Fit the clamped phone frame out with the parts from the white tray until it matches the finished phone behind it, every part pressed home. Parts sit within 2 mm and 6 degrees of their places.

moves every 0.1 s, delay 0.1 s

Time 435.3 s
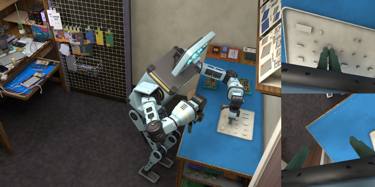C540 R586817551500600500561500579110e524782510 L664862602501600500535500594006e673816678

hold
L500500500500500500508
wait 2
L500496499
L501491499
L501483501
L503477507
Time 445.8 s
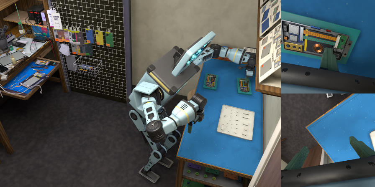C540 R586817551500600500561500579110e524782510 L726858718500600499523501597000e655800748

L499502501
L500501500
L500501500
L500502499
L500502500
L500503500
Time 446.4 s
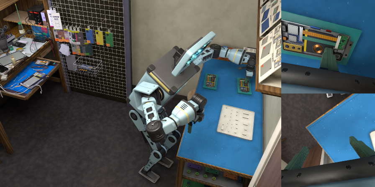C540 R586817551500600500561500579110e524782510 L726859718500600499523501597000e655800748

hold
L500504500
hold
L500505500
L500506500
hold
L500507500
L500508500
L501501500
hold
L500501500
hold
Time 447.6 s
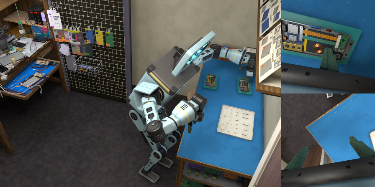C540 R586817551500600500561500579110e524782510 L726859718500600499523501597000e655800748

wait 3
L500499500
L499498500
L499497497
L499498495
L499499494
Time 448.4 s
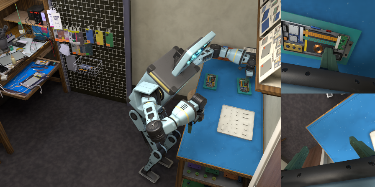C540 R586817551500600500561500579110e524782510 L726858718500600500523501597000e655800748

L499499495
L499499495
L499500495
L499500495
L499499495501500500500
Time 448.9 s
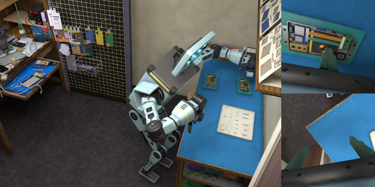C540 R586817551500600500561500579110e524782510 L725858715500600499523501597000e655800748

L499499495
L499499494
L499499495
L499501497
L499503499
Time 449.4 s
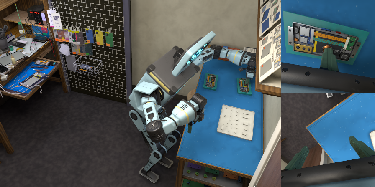C540 R586817551500600500561500579110e524782510 L725857712500600500523500597000e656800747

L499504499
L500503500
L500503500
L500502499
L500502499
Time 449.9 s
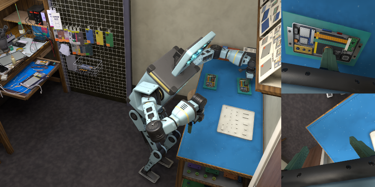C540 R586817551500600500561500579110e524782510 L724859712500600500523500597000e656801747

hold
L500503499
L500504499
hold
hold
L500505499
hold
L500506499
L500507499
L500508499
L500501500
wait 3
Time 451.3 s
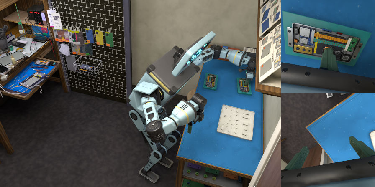C540 R586817551500600500561500579110e524782510 L724859712500600500523500597000e656801747

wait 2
L500498499
L499495499
L499489499
L498483500500500500540
L493478499500500500540
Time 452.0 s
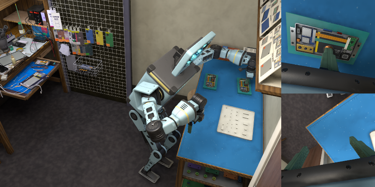C540 R586817551500600500561500579110e524782510 L724855711500600500523500597000e656800747

L486476498500500500540
L481477498500500500540
L478480498500500500540
L480484499500500500540
L485488499500500500540
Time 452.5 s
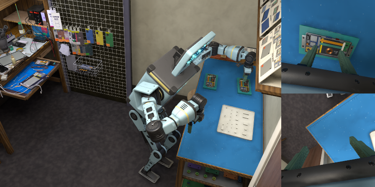C540 R586817551500600500561500579110e524782510 L715844710500600500523499597064e652796752

L490493499500500500539
L493496498
hold
hold
hold
L496496500
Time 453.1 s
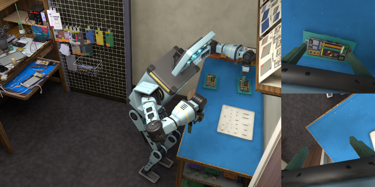C540 R586817551500600500561500579110e524782510 L711841710501600501523499597110e649794754

L490491500
L481484500
L472479500
L469474500
L471474501
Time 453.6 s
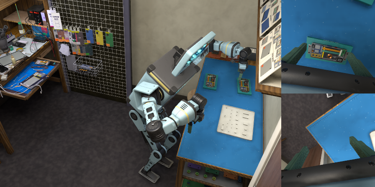C540 R586817551500600500561500579110e524782510 L702833710501600501523499597110e644791758

L479481501
L487489501
L494496501
hold
hold
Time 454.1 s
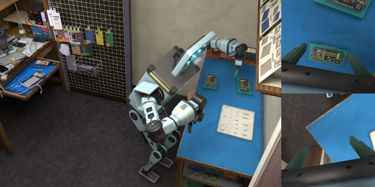C540 R586817551500600500561500579110e524782510 L694826710501600501523499597110e639787762

hold
hold
hold
hold
hold
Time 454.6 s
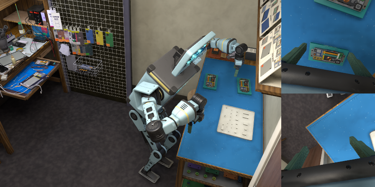C540 R586817551500600500561500579110e524782510 L694826710500600501523499597110e639787762

hold
hold
hold
hold
hold
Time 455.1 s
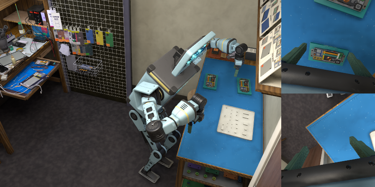C540 R586817551500600500561500579110e524782510 L694826710500600501523499597110e639787762

done
